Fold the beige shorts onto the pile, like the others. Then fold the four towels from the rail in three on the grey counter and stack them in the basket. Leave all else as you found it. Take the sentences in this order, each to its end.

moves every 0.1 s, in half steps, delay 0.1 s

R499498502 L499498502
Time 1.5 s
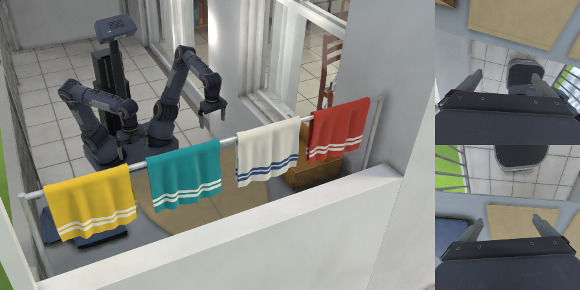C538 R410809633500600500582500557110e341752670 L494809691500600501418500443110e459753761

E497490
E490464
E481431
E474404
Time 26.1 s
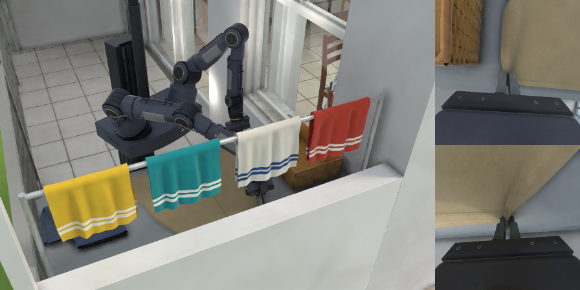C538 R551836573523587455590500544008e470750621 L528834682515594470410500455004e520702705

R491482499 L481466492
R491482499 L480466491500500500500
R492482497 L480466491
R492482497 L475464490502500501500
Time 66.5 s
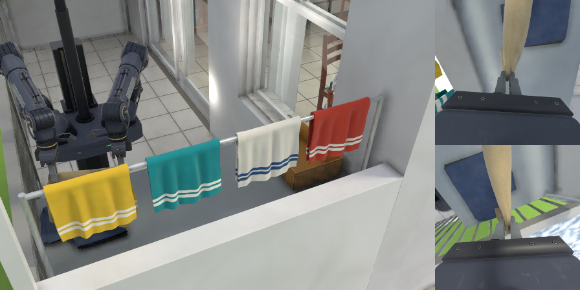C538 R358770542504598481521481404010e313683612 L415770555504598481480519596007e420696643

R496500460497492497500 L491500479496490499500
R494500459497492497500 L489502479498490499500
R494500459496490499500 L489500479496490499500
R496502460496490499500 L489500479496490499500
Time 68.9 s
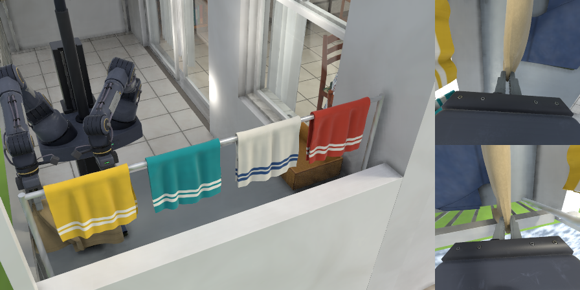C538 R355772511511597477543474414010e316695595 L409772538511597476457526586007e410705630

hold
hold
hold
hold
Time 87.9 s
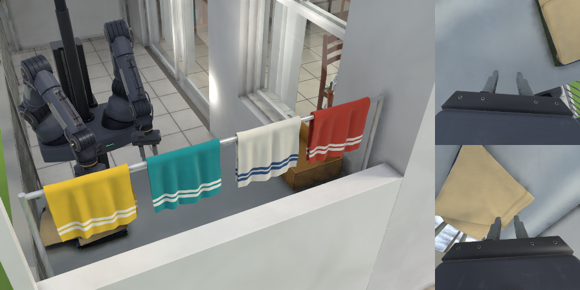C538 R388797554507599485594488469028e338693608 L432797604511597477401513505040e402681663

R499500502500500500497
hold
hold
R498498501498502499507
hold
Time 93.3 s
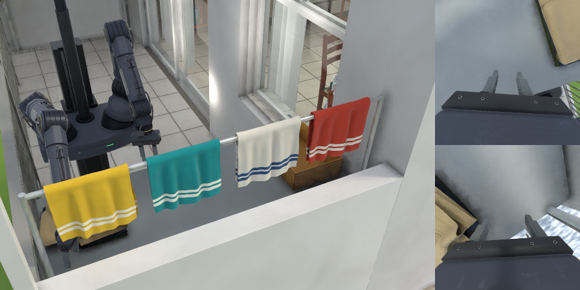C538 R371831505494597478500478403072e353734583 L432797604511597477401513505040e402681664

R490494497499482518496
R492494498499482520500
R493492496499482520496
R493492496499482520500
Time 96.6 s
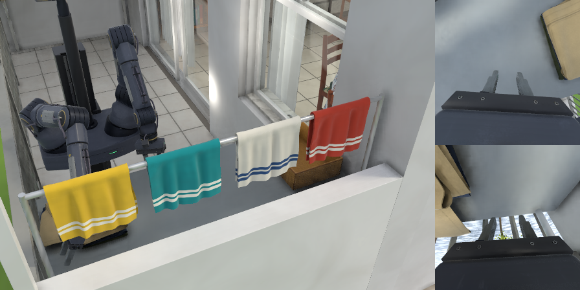C538 R366827501462586466551488415050e372729582 L439797590511597477401513505040e409681649

hold
hold
hold
R495500497499502506500
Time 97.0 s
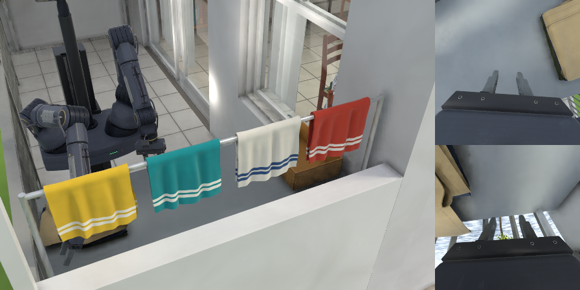C538 R366827502462586466550488414050e372729582 L439797590511597477401513505040e409681649

R490500491497502514500
R486500488496504517500
R484502490495504519500
R483502487495504521500
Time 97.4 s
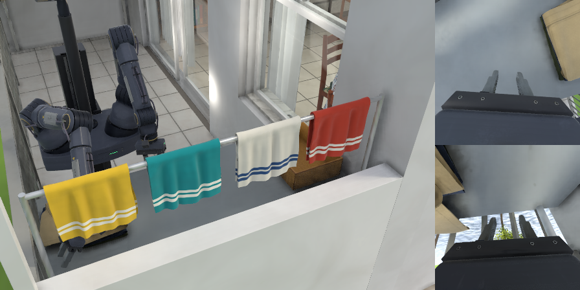C538 R364827499453581465549491414050e374733582 L439797590511597477401513505040e409681649

R481500487494506523500
R481500487494506523500
R481502485494504523500
R483502485495504521500
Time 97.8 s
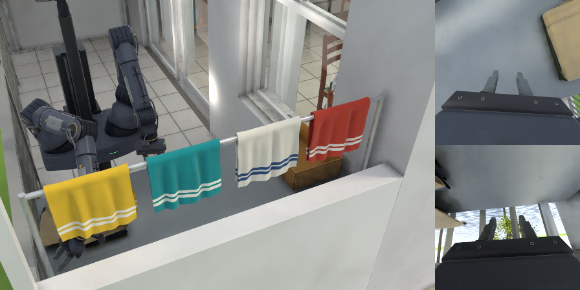C538 R360828496437569464547496412050e378746581 L439797590511597477401513505040e409681649

R485500488495504519500
R486498490496504517500
R488500491496504516500
R493500496498502510500
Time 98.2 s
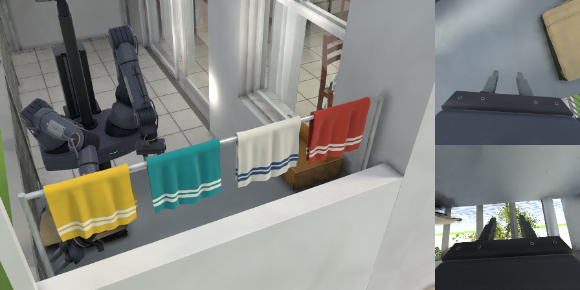C538 R357828493427559464544500410050e377756579 L439797590511597477401513505040e409681649

hold
R498498501
hold
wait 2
R501490502500494494500 L497496495497504497504
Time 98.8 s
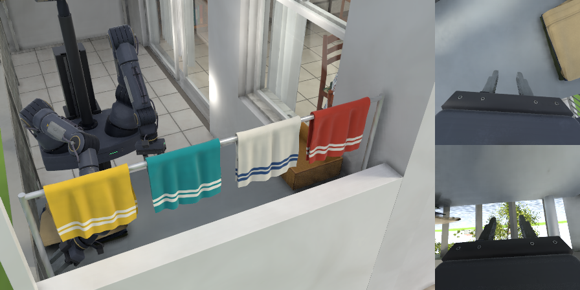C538 R357828493426557464544500410050e377757579 L439797590511597477401513505040e409681649

R505482505497490489500 L495494486491508494500
R506476510495488486500 L494492482490512491500
R506478510496488484500 L494492482490512489503
R506478508496488483500 L495492480490512489500
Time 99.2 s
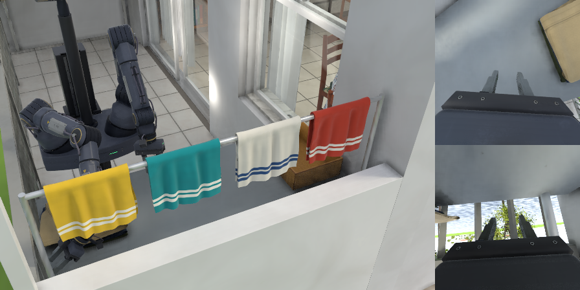C538 R358825494434562457550494414050e380746584 L439796586514595471402518511044e408680649

R506476508496488483500 L493490478488512489500
R508474510496486484500 L493490478488512489500
R510474511494486482500 L493490478487514486503
R508474508492486482500 L494490476487514486500
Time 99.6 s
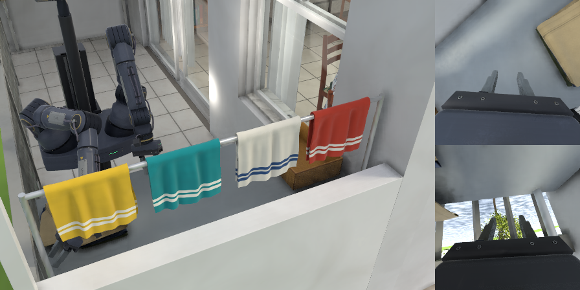C538 R359820495447568449558485420050e380734590 L438794581519590462405527518043e406680649

R508474508492486482500 L494490476487512486504
R510472509493486480500 L492490473487512484500
R510472509493486480500 L492488473486512484500
R508474508490486481500 L493488471486512484500
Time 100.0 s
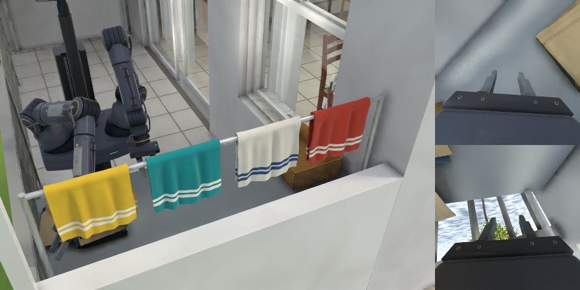C538 R362814497464572441562471427050e378723594 L436793575524584451411540524047e401681647

R508474508490486481500 L494488474487512484500
R505484505495492488500 L496492484492508490500
L497496497497502497504
L500500502e509500498
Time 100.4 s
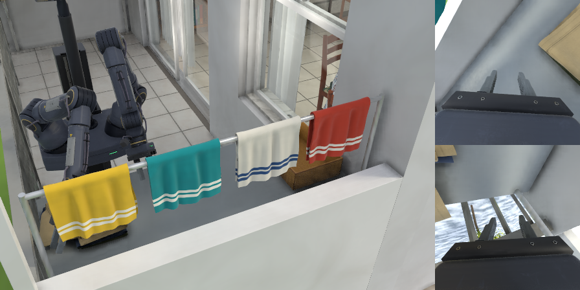C538 R363810498476572434564461434050e377718597 L435791571528578444417549527047e398682646

R500498502 Le515498500
L500498502500500500497
Le512500501
L500498502e516500502
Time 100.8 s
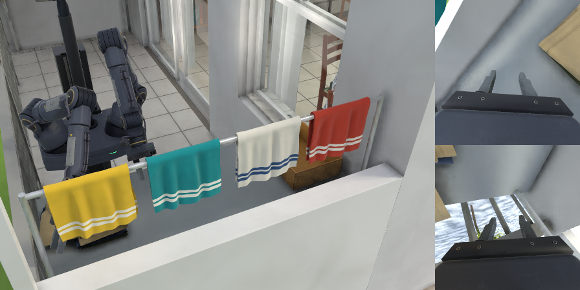C538 R363810498476572435564461434050e377718597 L435791571528578443417549526050e400682646

Le516500502
Le516500502
Le520498501
Le524498502
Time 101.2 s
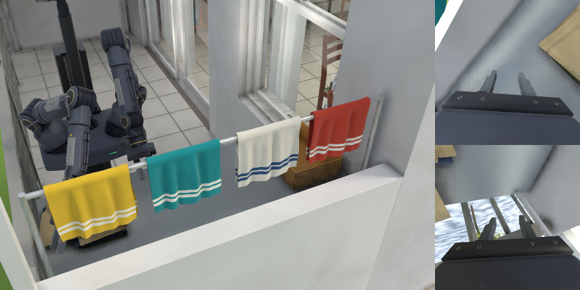C538 R363810498476572435564461434050e377718597 L435791571528577443417549526048e404681647

R500498502499500498500 L500498502500500498505e532500504
R503490503494496492500 L498496491496504491500e545502501
R507478504489490485500 L495490478489508485500e547506493
R511472505488486481500 L493486469484510481500e535510486
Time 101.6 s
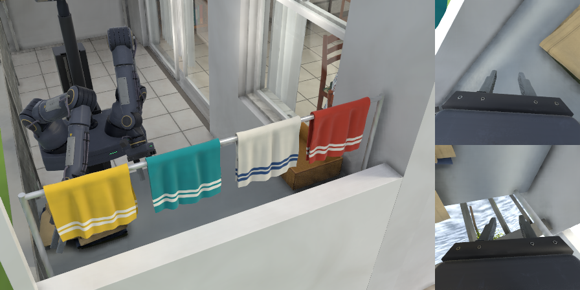C538 R364809498480571432564457436050e376716598 L435791569530575441420553527048e412682647

R512472503487486478500 L490484466482510481505e520512478
R512474503487488478500 L490484466483510479505e507512473
R512472503486490476500 L490484466483510477505e497514470
R514472503486490476500 L490484466484508475497e489516468
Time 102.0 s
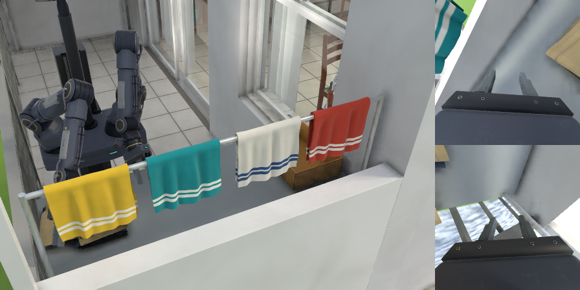C538 R367803499498565424561441447050e374711601 L434788561536562430431568525053e414684642

R513472505485488478500 L488482466484508473500
R511474505484488475500 L488482466484508473500
R512474503484490475500 L488482466484508473500
R512474503484492475500 L490482466485508471500
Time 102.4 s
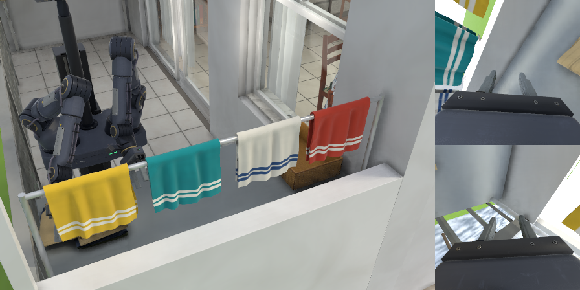C538 R369798499514557419554427458050e372709601 L432785555541548423445581521050e411687637

R512472503482492475500 L491482469485506471500
R511474505482490475500e504510491 L489482468482506473500
R509474504481490477500 L490484466482506473500
R509476504481492477500 L492484467482506473500
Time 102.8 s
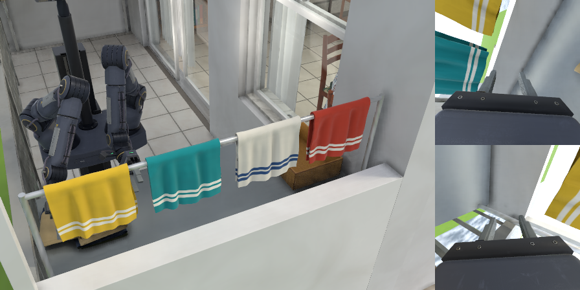C538 R372792500530540413540412474050e372710599 L430781546545527415466593512050e403694626

R507476504479494476500 L493486469482504473500
R507474504479494478500 L491486471484504475500
R507478504481494479500 L493488471483504477500
R507480504480494481500e509528482 L495488472483504479500e497538464
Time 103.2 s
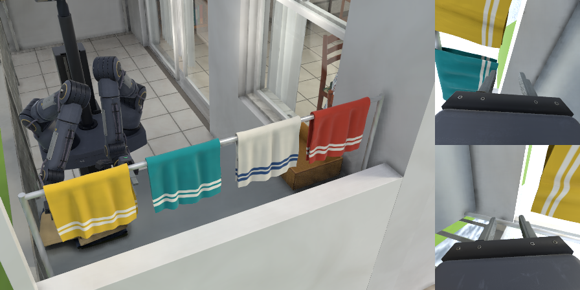C538 R374787500540521411525404489050e372713595 L428778539545508411485599501050e397701618

R505480503478494480500e511532482 L497490472482502481500e515538465
R506480501480496482500 L500492475484502483500e523536467
R506480500480496482500 L498494477484502483500e527538468
R507480498480498482500 L498492475483502485500e524540469
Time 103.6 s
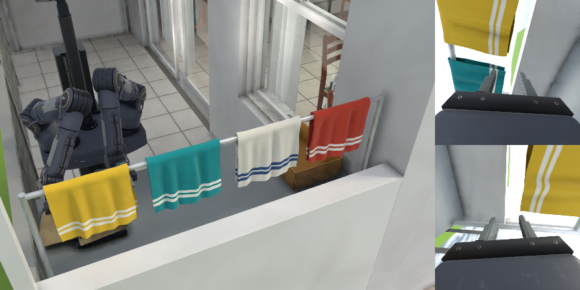C538 R375783500544504410513401502050e374718593 L428777533544492411497599490050e399707613

R507482496480498482500 L500492475483500485500e511540474
R507484496479498484500 L500492477485500488500e500538475
R506484493479498484500 L499494479485500488500e506538477
R506484491481498485500 L501492480484500490500e508538477
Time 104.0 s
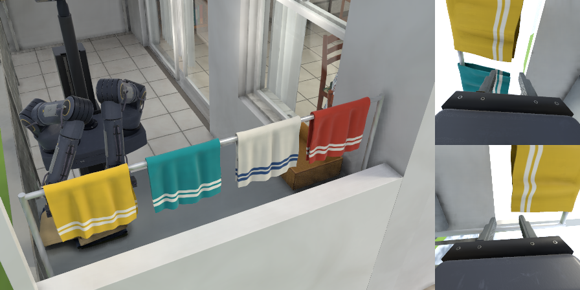C538 R377779499545482412498402519050e375726587 L427775527542475413509597476050e403717606

R508486494481498485500 L503494480484498490500
R506486493481498485500 L503494480484498490500
R506488491483500487500 L501496482485500492500
R504488491485500488500 L502494484485500492500
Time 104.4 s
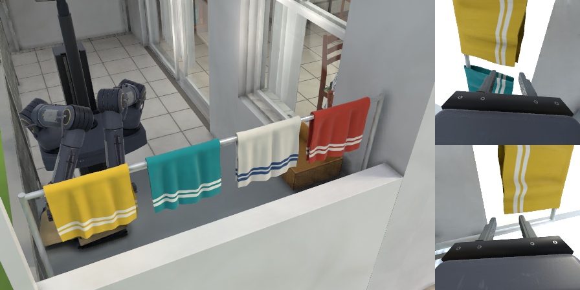C538 R378777497544467416488406531050e375731584 L428774522540463416516593467050e402723603

R506488493485498488500 L502494486487498493500
R503490495485500488500 L502496486487498493500
R505490495486500490500 L503496488489498495500
R503494497491500494500 L504496493493500496500
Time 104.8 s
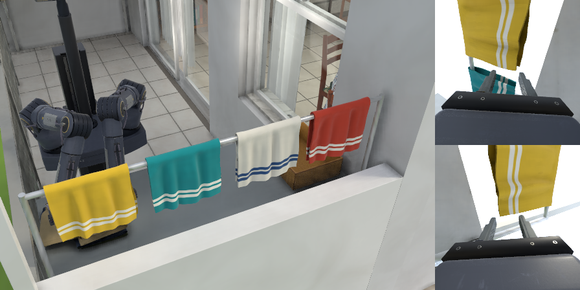C538 R379775495540454421480411541050e374736580 L428773518539453421521588458050e402730600

L500496500
L499498504500500500500
hold
L500498502
